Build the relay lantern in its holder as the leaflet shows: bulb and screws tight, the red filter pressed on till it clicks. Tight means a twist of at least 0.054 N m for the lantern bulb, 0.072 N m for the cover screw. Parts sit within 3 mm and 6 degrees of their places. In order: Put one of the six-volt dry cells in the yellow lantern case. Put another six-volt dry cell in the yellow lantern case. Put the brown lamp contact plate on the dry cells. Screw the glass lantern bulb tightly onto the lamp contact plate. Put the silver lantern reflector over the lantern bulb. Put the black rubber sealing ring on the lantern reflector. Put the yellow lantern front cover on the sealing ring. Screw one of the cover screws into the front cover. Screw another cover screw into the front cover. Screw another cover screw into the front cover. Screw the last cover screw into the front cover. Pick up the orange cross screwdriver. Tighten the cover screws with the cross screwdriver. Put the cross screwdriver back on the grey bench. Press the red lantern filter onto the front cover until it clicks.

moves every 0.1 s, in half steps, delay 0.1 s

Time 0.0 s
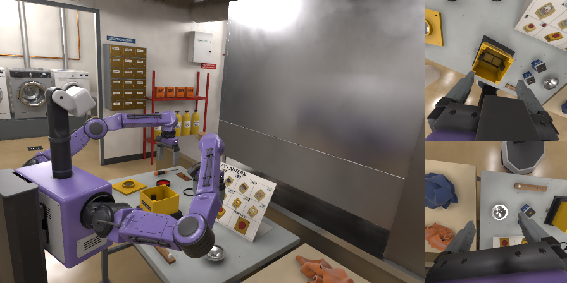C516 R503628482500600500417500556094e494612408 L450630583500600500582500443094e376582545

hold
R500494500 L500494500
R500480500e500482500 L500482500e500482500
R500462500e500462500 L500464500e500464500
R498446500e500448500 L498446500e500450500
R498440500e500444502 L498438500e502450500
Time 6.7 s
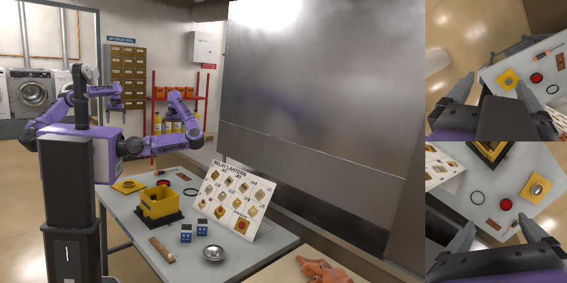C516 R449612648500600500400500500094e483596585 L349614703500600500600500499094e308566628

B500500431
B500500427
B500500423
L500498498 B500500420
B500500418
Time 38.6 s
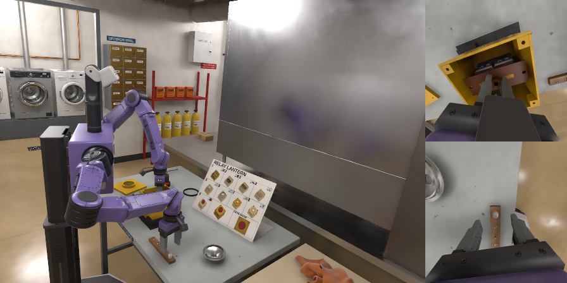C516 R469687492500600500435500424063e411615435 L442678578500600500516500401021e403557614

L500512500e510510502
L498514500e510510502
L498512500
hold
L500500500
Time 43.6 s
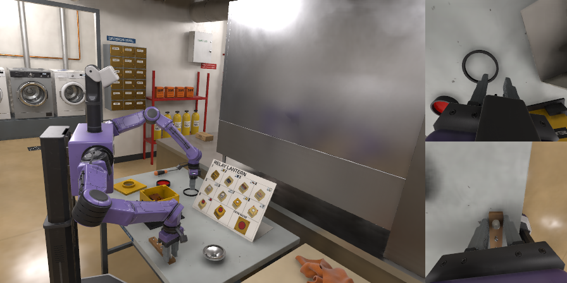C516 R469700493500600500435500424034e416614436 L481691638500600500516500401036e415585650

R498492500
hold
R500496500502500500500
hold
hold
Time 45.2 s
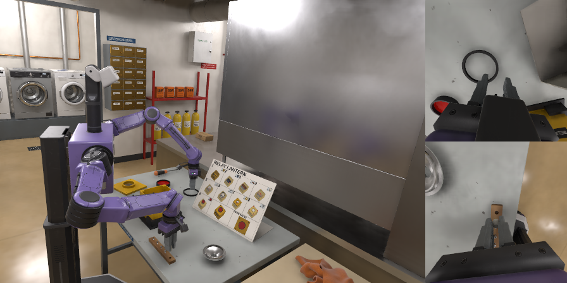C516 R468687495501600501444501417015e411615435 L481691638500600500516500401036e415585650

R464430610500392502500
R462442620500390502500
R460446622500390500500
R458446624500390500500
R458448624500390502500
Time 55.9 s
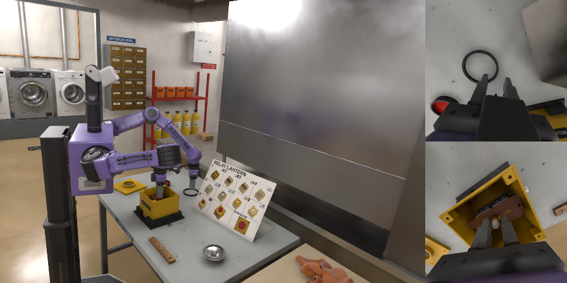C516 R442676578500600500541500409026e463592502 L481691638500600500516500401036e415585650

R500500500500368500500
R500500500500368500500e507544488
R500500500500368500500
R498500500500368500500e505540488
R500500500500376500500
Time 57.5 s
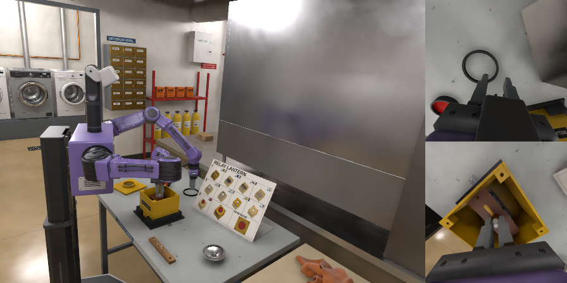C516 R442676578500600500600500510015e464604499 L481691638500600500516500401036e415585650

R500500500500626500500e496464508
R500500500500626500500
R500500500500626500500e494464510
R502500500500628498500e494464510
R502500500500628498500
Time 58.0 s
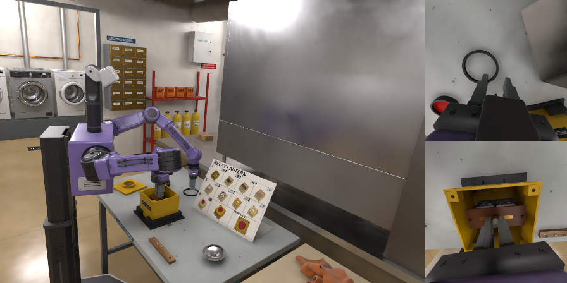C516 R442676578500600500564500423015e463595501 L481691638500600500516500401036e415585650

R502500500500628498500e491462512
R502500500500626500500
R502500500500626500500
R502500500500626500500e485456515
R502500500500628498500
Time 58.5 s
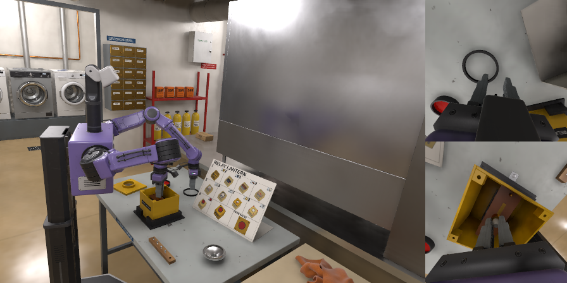C516 R442676578500600500471500404015e461586504 L481691638500600500516500401036e415585650

R502500500500628500500e483458517
R502498500500628500500
R502498498500626500500e477456521
R500500498500626500500
R500500498500626500500e471456525
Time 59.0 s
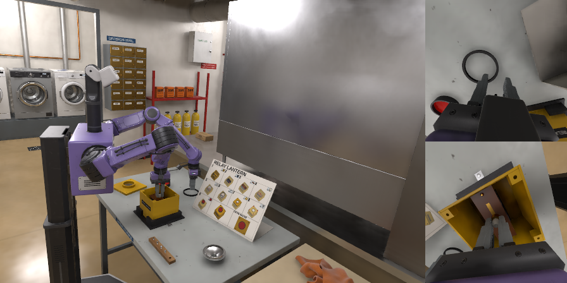C516 R442676579500600500404500471015e457576509 L481691638500600500516500401036e415585650

R500498498498628500500
R500498500498628500500e464454532
R500498500500628500500
R500500500500626500500e458456536
R500500500500626500500
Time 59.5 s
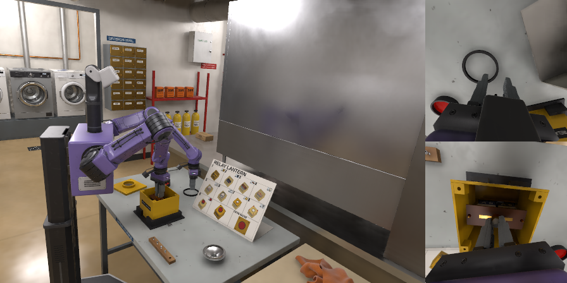C516 R442676578500600500423500564015e449566516 L481691638500600500516500401036e415585650

R500498500500626500500e452460540
R500498500500626500500
R498498500500626500500e448466539
R500500500500624500500
R500500500500612500500
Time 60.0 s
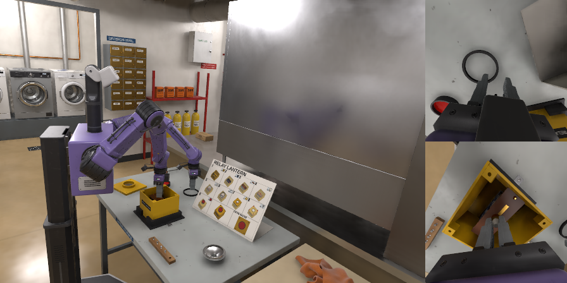C516 R442676578500600500511500599015e438557525 L481691638500600500516500401036e415585650

R500498502502598500500e458482530
R500498502500588498500
R500498502500584498500
R500500502500584500500
R500500502502584500500e469492520
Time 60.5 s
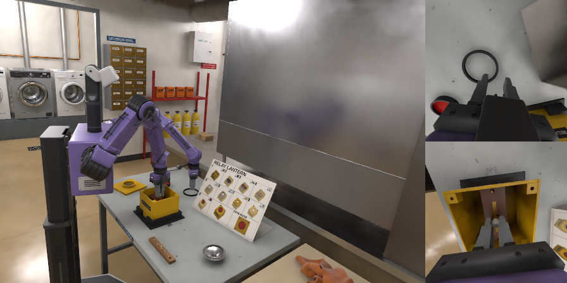C516 R442676578500600500578500563016e428552532 L481691638500600500516500401036e415585650

R502498502502584500500
R502498500502580500500
R502498500500556500500
hold
hold
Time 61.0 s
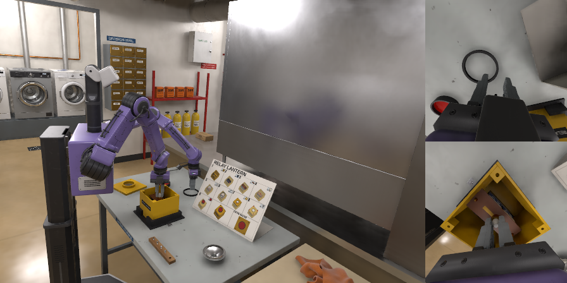C516 R442676578500600500600500508015e421551537 L481691638500600500516500401036e415585650

hold
hold
R500500500500500500540
R500500500500500500540
R500500500500502500540
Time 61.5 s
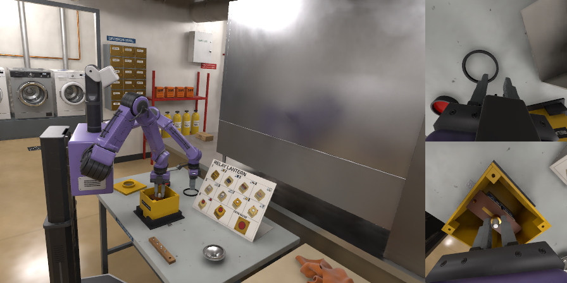C516 R442676579500600500600500505038e421551537 L481691638500600500516500401036e415585650

R500500500500500498540
hold
R500500498500500500500
R502484494500494500500
R511456489500486500500
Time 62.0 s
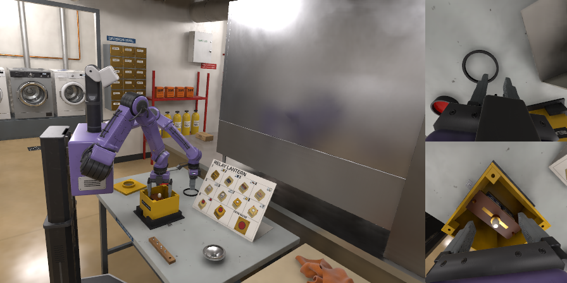C516 R442676578500600500600500504093e420551538 L481691638500600500516500401036e415585650

R530438467500474500500e510472426
R557440439500468500500
R580456414500464500500
R593470403500462500500
R597482399498462500500e545508398
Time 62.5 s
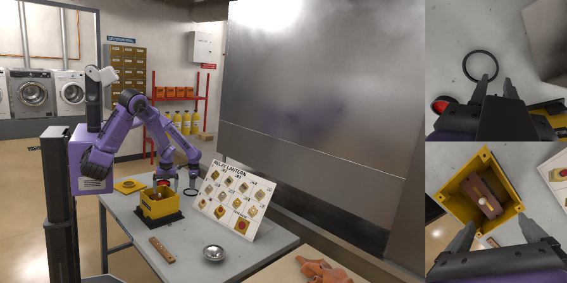C516 R453665567501600501597499526093e424546522 L481691638500600500516500401036e415585650

R597494397498462500500e549518402
R595508397498462500500e551528410
R595522397498462500500e550536420
R595534399498462500500e550544426
R595540399498462498500e548550430
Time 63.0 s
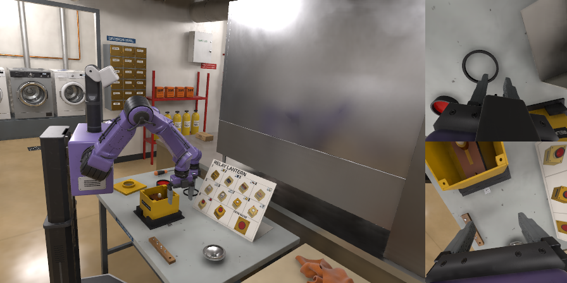C516 R474665545500600501585500553093e434550500 L481691638500600500516500401036e415585650

R595542401498462498500e546556430
R593542401498462498500
R593544401498462498500
R593544401498462498500
R595544401498464498500e531574443
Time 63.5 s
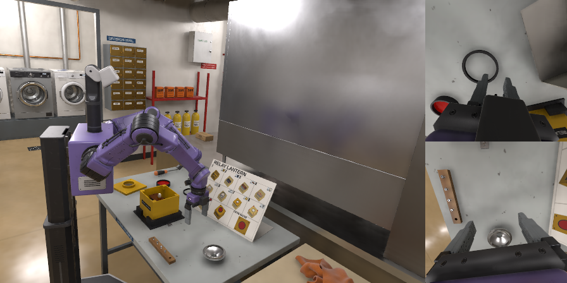C516 R495674523500600501565500576093e444563484 L481691638500600500516500401036e415585650

R593542401498464500500
R585538408500468500500
R570532423500472498500
R549522448500480498500
R527510473
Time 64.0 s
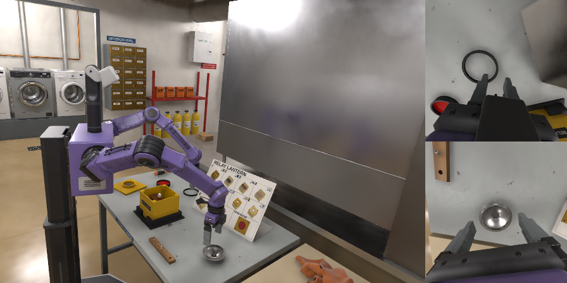C516 R513683503499600501544499590093e450579474 L481691638500600500516500401036e415585650

hold
hold
hold
hold
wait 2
R500528502
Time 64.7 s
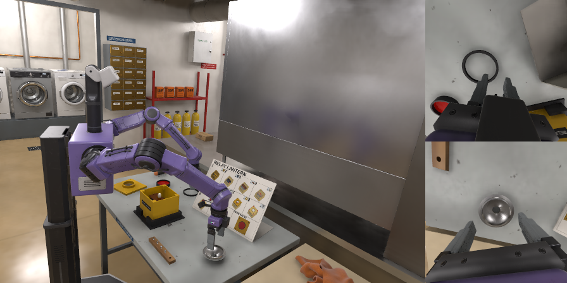C516 R515683501500600501542499591093e451581473 L481691638500600500516500401036e415585650

R500554502
R498570502498500500500e521536511
R500562502
R500540500
hold
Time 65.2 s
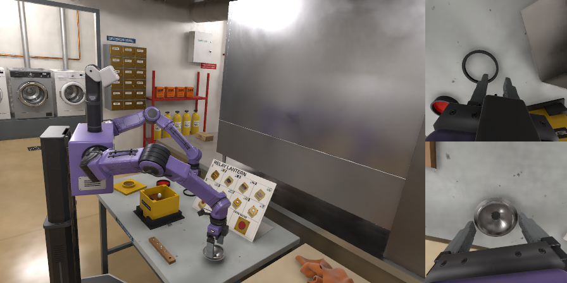C516 R515695502500600500542500591093e455587476 L481691638500600500516500401036e415585650

hold
hold
hold
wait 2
R498500500500500500484
hold
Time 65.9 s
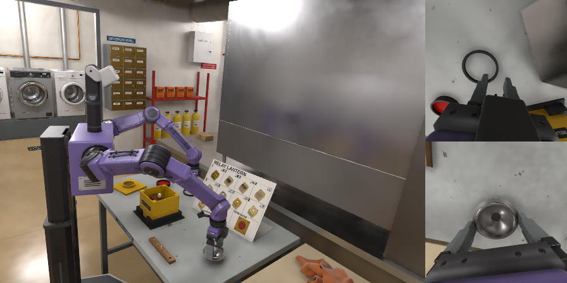C516 R515696502500600500542500591093e455588476 L481691638500600500516500401036e415585650

hold
hold
R498482502500498500500
R496452506500492500504
R483422521500486500500
R462406542500478500500
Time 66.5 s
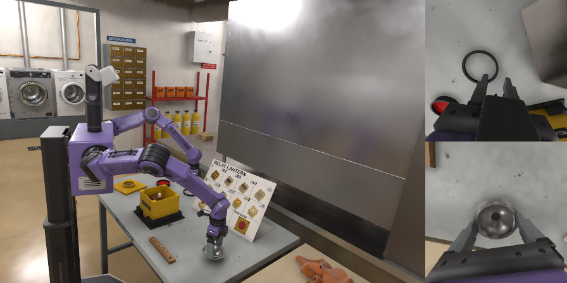C516 R515693502500600500540500591084e454586475 L481691638500600500516500401036e415585650

R439406563500474500500e461436488
R426412576500470502500e460438494
R418422584500470502500e464444500
R416430588500470502500e467446510
R411440592500470502500e471452517
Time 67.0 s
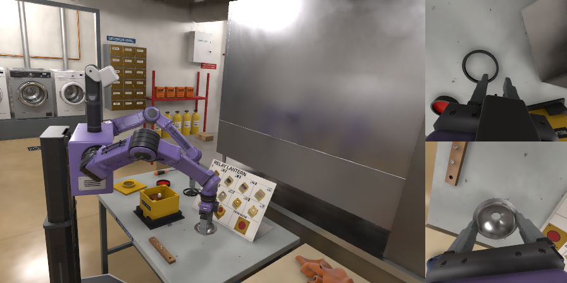C516 R502673515501600500522500598084e446572473 L481691638500600500516500401036e415585650

R409448596500470502500e477456525
R405458597500470502500e482460531
R405468599500470502500e488464539
R403476601500472502500e492468546
R403480601500472502500e495472554
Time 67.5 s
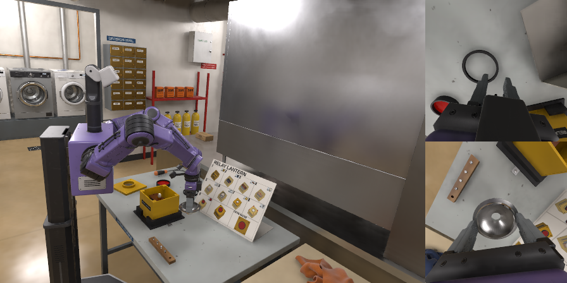C516 R482662536501600500499500600084e441562479 L481691638500600500516500401036e415585650

R401482603502470502500e495474558
R401482603502470500500e497476564
R401484603502470500500e497478570
R401482603502470502500e496482574
R403488601502470502500e496486580
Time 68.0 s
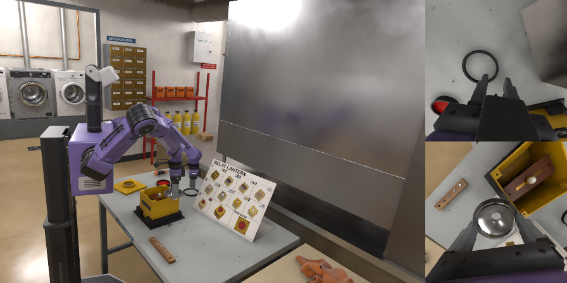C516 R461658558501600500477501597084e439555493 L481691638500600500516500401036e415585650

R403496599500470502500e496492584
R420516582500474502500e502502580
R449540554502480502500e513514565
R477548525502486502500e516518541
Re513512521
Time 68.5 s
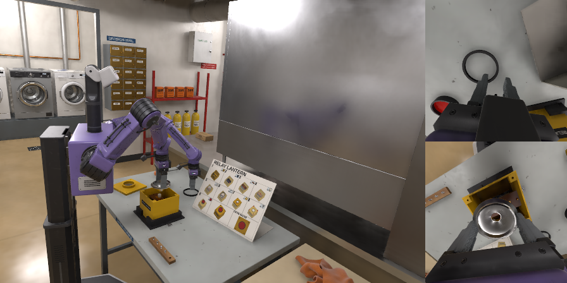C516 R443659578501600499457501590084e439554511 L481691639500600500516500401036e415585650

R498514500
R498502500
hold
hold
hold
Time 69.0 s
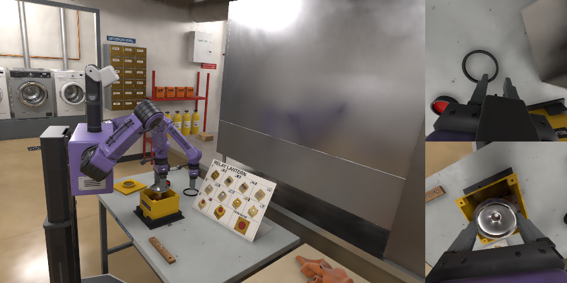C516 R442663578500600500454500589084e441556513 L481691638500600500516500401036e415585650

hold
R500500500
R500502502
R500506502
R500510500
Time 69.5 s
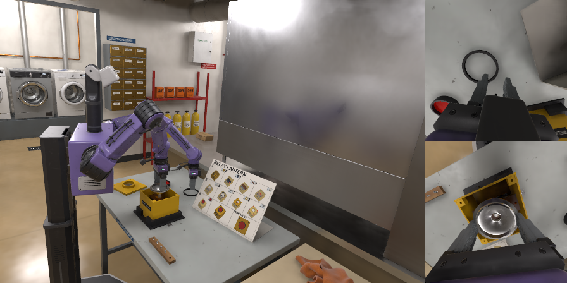C516 R442664579500600500454500589084e441556513 L481691638500600500516500401036e415585650

R500512500
R498514500
R498514500
R500514500
R500514500
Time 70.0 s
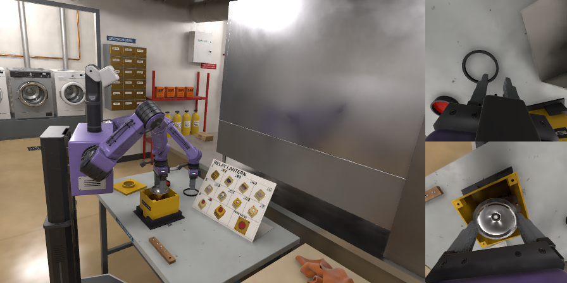C516 R442667579500600500454500589084e441556515 L481691638500600500516500401036e415585650

R500512500
R500512500
R500512500
R500514500
R500514500
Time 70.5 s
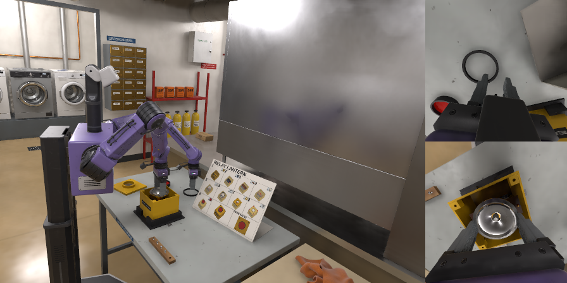C516 R442670579500600500454500589084e442557517 L481691638500600500516500401036e415585650

R500514500
R500514500
R500514500
R500510500e504508502
Re504506498
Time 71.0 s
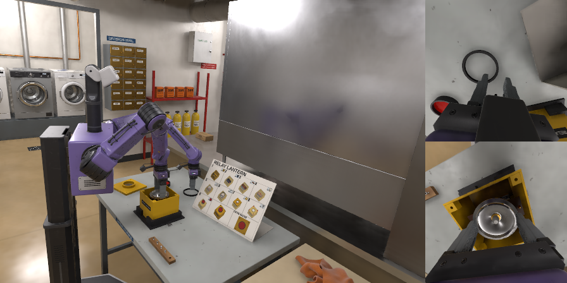C516 R442673579500600500454500589084e442559519 L481691638500600500516500401036e415585650

R500500500
hold
hold
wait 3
R500500500500500500514 L500500500500500500492
hold
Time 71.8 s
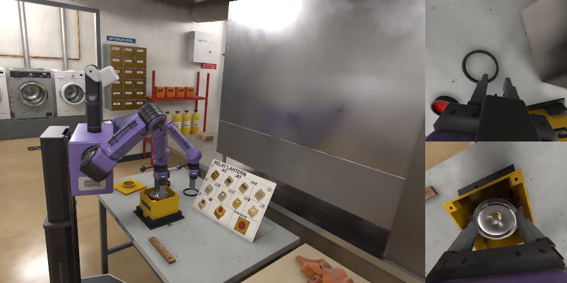C516 R442673579500600500454500589084e443559519 L481691638500600500516500401036e415585650

R500498498 L500502500
R502472494500490500500 L500522500
R509438486500476500500 L500546498
R530430457500452500500 L502562498
R556446423500432500500 L502562498
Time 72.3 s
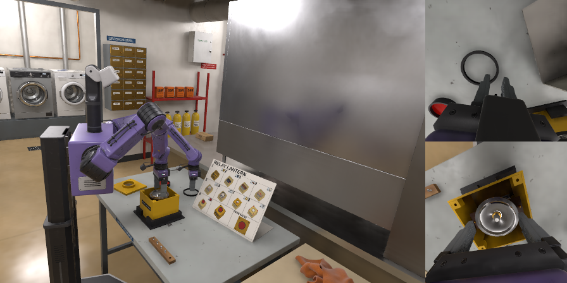C516 R442669578500600500449500586094e442558515 L481694639500600500516500401028e416587650

R578472392500420500500 L502544498
R588488380500414500500e524556345
R588502376500412500500e516572349
R588512376498412500500e505580360
R586528378498412498500e494586380
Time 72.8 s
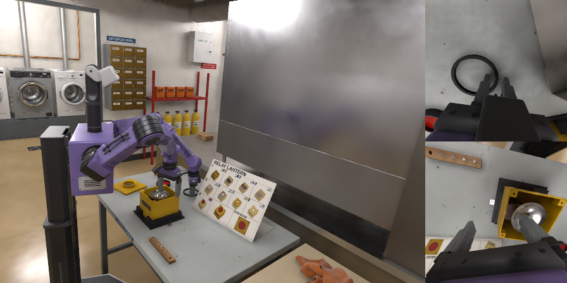C516 R458661557500600502410499543094e446566483 L482703638500600500516500401028e419593649

R586542382498412498500e487588395
R582560386498412498500e486588413
R578572392496414498500e487584431
R565574407496424498500
R552564426498438498500
